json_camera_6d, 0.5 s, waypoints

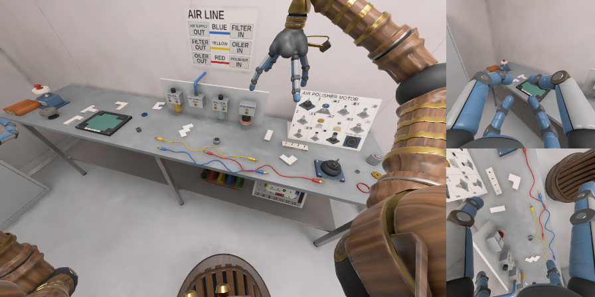R 224 -259 601, 0 69 73, -99 12 -11, 195, tips 0 -110 179, 140 0 163, 0 109 179, -140 0 163. L -749 -96 463, -46 -58 67, 60 -76 -24, 53, tips 0 36 179, 36 0 179, 0 -36 179, -37 0 179. Base. Camera 670, 0 -69 -73
{"right": {"position": [0.224, -0.259, 0.601], "rotation": [0.165, 0.715, -0.679, -0.986, 0.119, -0.114], "gripper": 0.195, "thumb": [0.000, -0.110, 0.179], "index": [0.140, 0.000, 0.163], "middle": [0.000, 0.109, 0.179], "ring": [-0.140, 0.000, 0.163]}, "left": {"position": [-0.749, -0.096, 0.463], "rotation": [-0.651, -0.291, -0.701, 0.602, -0.761, -0.243], "gripper": 0.053, "thumb": [0.000, 0.036, 0.179], "index": [0.036, 0.000, 0.179], "middle": [0.000, -0.036, 0.179], "ring": [-0.037, 0.000, 0.179]}, "base": [0.000, 0.000, 0.000]}

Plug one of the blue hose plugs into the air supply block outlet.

{"right": {"position": [0.222, -0.259, 0.602], "rotation": [0.165, 0.715, -0.679, -0.986, 0.120, -0.114], "gripper": 0.195, "thumb": [0.000, -0.110, 0.179], "index": [0.146, 0.000, 0.157], "middle": [0.000, 0.109, 0.179], "ring": [-0.146, 0.000, 0.157]}, "left": {"position": [-0.751, -0.095, 0.465], "rotation": [-0.653, -0.291, -0.699, 0.601, -0.762, -0.243], "gripper": 0.053, "thumb": [0.000, 0.037, 0.178], "index": [0.037, 0.000, 0.179], "middle": [0.000, -0.037, 0.178], "ring": [-0.037, 0.000, 0.178]}, "base": [0.062, 0.140, -0.192]}
